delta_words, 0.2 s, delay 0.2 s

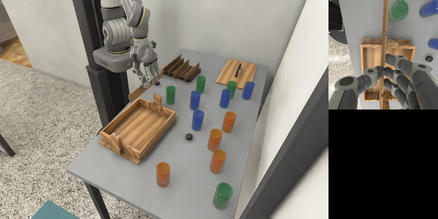R -81 536 813, 6 100 -6, 85 -9 -52, 0, tips 0 -11 175, 30 9 178, 0 9 178, -30 9 178. Base. Camera 741, 0 66 75, 100 0 0

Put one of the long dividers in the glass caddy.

R left 51 down 45 near 78 tipnear 1t500522488i500489495m500488494r500488495 B500500500
